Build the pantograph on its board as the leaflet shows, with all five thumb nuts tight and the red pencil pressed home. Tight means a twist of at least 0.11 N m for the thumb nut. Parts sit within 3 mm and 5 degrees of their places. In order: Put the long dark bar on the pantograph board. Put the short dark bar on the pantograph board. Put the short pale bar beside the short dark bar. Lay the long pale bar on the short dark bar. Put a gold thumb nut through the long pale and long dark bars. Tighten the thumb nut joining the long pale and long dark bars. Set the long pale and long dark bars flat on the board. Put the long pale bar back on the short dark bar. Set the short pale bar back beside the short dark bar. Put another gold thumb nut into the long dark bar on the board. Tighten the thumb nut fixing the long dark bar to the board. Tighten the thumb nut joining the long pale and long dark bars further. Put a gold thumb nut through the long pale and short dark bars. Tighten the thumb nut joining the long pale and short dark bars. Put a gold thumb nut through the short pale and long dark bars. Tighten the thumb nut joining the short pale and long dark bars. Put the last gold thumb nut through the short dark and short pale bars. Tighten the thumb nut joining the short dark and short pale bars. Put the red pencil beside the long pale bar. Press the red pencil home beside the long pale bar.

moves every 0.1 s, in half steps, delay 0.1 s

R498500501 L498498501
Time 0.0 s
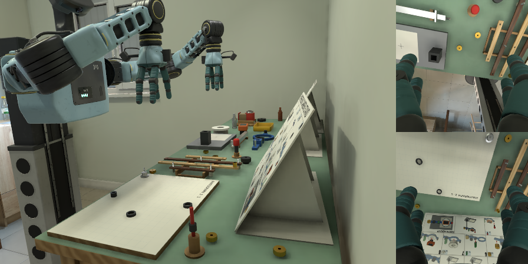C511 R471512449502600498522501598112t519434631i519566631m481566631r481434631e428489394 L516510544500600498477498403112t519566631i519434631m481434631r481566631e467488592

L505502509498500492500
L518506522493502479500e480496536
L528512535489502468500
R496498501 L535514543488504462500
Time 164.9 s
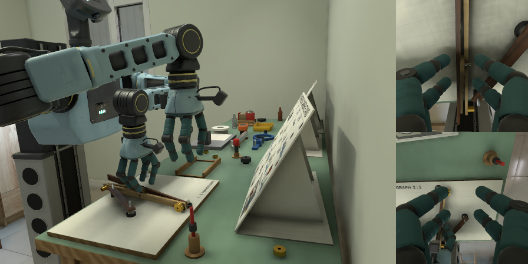C511 R492539396498600502460501408034t518475631i519525631m481525631r481475631e432500354 L457567435498600508441506419030t519523631i519477631m481477632r481523631e489510498

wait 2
L499508503
L497518503
L497524503
L497524505
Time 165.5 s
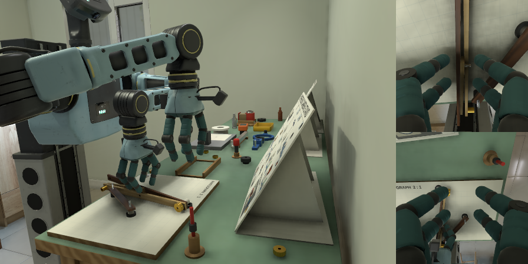C511 R492539396498600502460501408034t518475631i519525631m481525631r481475631e432500354 L457568435498600508441506419031t519523631i519477631m481477631r481523631e489510498

L499518504
L499514504
L499508503
L499508503
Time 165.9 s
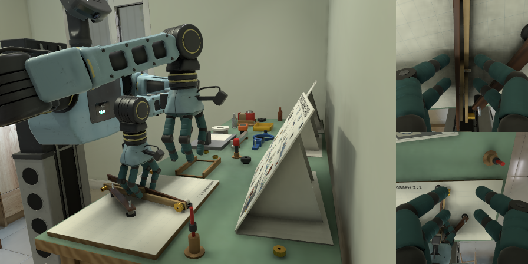C511 R492539396498600502460501408034t518475631i519525631m481525631r481475631e432500354 L457572435498600508441505419031t519523631i519477631m481477631r481523631e489512498

L498506501
L498506501
hold
hold
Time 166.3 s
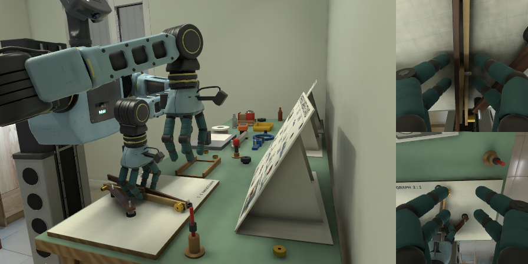C511 R492539396498600502460501408034t518475631i519525631m481525631r481475631e432500354 L457573435498600508441506419031t519523631i519477631m481477631r481523631e488512498

L499500503
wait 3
Lt500495500i500504500m500504500r500496500
hold
Lt500495500i500504500m500504500r500496500
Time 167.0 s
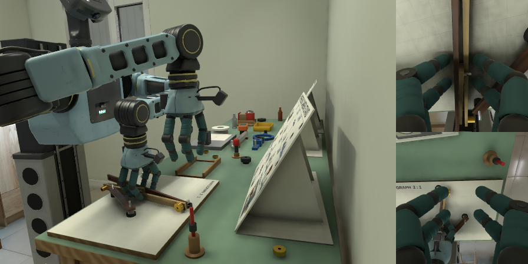C511 R492539396498600502460501408034t518475631i519525631m481525631r481475631e432500354 L457573435498600508441506419026t519521631i519478631m481478631r481522631e488512498

Lt500495500i500504500m500504500r500496500
Lt500495500i500504500m500504500r500496500
Lt500495500i500504500m500504500r500496500
Lt500499500i500504500m500504500r500496500
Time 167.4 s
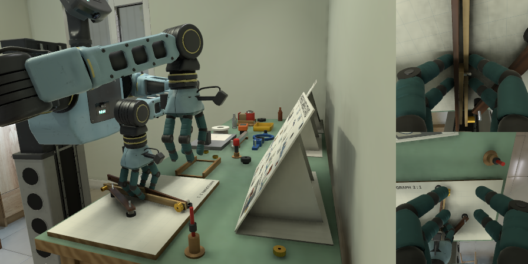C511 R492539396498600502460501408034t518475631i519525631m481525631r481475631e432500354 L457573435498600508441506419016t519515632i519483631m481483631r481517631e488512498

Li500499500m500499500r500496500
Lt500494498i500507498m500507498r500493498
Lt500484493i500521491m500521491r500480491
Lt500477488i500534481m500534481r500469482
Lt500476487i500536478m500536478r500466479
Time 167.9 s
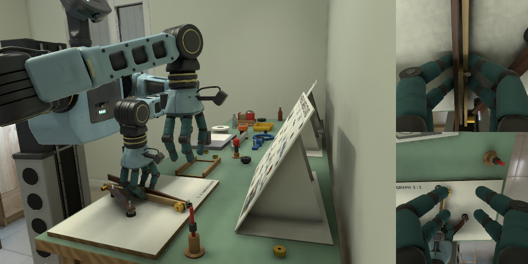C511 R492539396498600502460501408034t518475631i519525631m481525631r481475631e432500354 L457573435498600508441506419012t519513631i519484631m481484631r481514631e488512498

Li500535478r500467479
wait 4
L499498503
hold
hold
L499492503
L499486503
L499482503
L501482502499500498500
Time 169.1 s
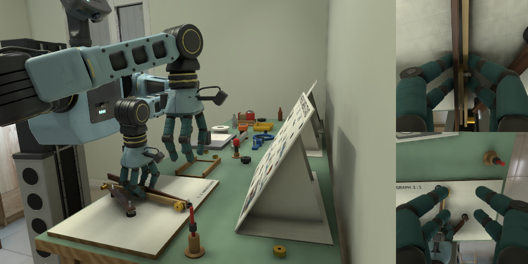C511 R492539396498600502460501408034t518475631i519525631m481525631r481475631e432500354 L457572435498600508441505419011t519512630i519485631m481485631r481513630e488512498

L501482502
L501482502
hold
hold
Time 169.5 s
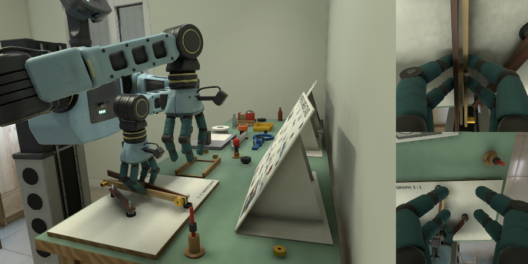C511 R492539396498600502460501408034t518475631i519525631m481525631r481475631e432500354 L457570435499600508441506419011t519512630i519485631m481485631r481513630e489511498

hold
hold
L499488503498500501500
L499478504494500502500
L502470508493500504500
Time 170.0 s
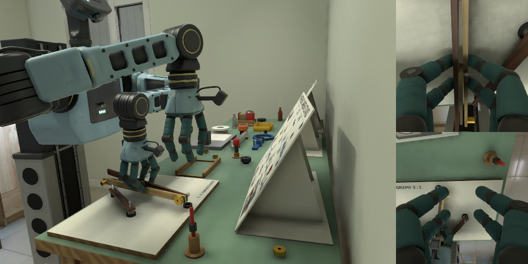C511 R492539396498600502460501408034t518475631i519525631m481525631r481475631e432500354 L457569435499600508441506419011t519512630i519485631m481485631r481513630e489510498

L503470510493500504500
L503468510495500504500
L503470510493498504500
L504472511486498509500
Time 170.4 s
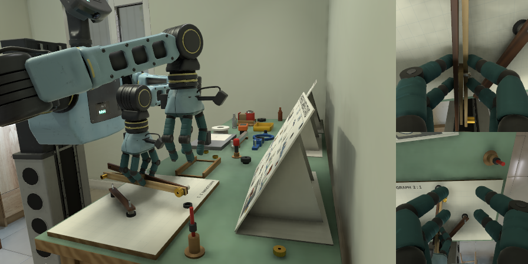C511 R492539396498600502460501408034t518475631i519525631m481525631r481475631e432500354 L458564436497600504441501419011t519512630i519485631m481485631r481513630e491509501

L506476513477498514500
L509478516471498516500
L509478516468496519500
L507478517468496519500
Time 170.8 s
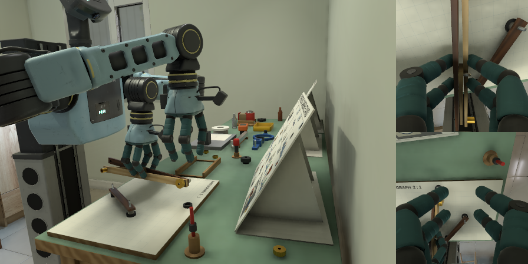C511 R492539396498600502460501408034t518475631i519525631m481525631r481475631e432500354 L459560438490599493442489419011t519512630i519485631m481485631r481513630e494510509

L507478517468496519500
L506478517468496519500
L506480517470496518500
L505484515470496518500
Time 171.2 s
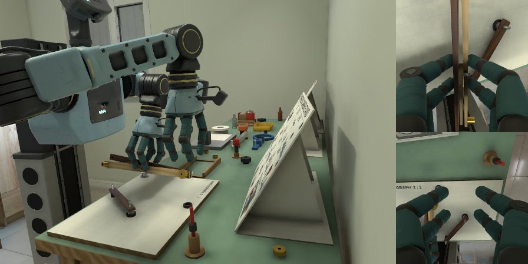C511 R492539396498600502460501408034t518475631i519525631m481525631r481475631e432500354 L460556440481595474447468422011t519512630i519485631m481485631r481513630e497514523

L506492513470498518500
L506496511468498519500
L506500511468498519500
L506498511468496519500
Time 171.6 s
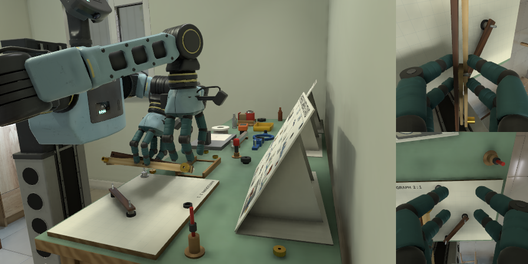C511 R492539396498600502460501408034t518475631i519525631m481525631r481475631e432500354 L461555441473587459452451427011t519512630i519485631m481485631r481513630e496520535

L504498511470496518500
L503498510470496518500
L503500510468496519500t500478488i500535477m500535477
L503500510468496519500
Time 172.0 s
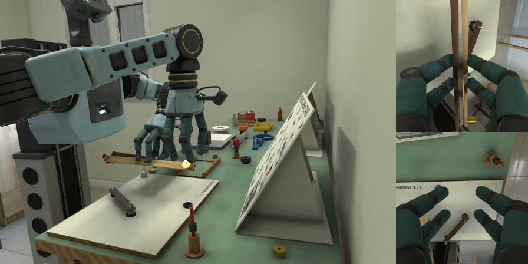C511 R492539396498600502460501408034t518475631i519525631m481525631r481475631e432500354 L462554442464573442460432438011t519512630i519485631m481485631r481513630e492526546

L505500509470496516500
L502500508478498511500
hold
hold
